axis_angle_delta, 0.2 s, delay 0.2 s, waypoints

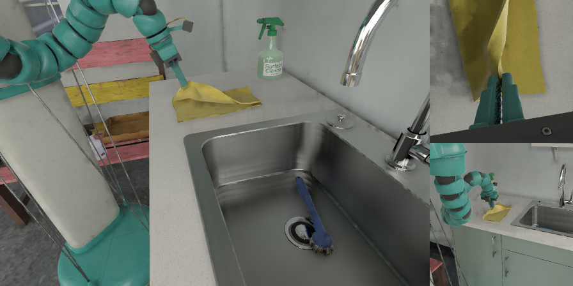R 406 251 271, 22 27 -94, 78 -63 0, 4. Camera 856 -271 510, -45 68 -57, 85 52 -5

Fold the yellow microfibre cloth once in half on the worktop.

position: 0.7 -3.1 -4.0; rotation: 0.31 0.25 -0.91 0.6; gripper: 0.6
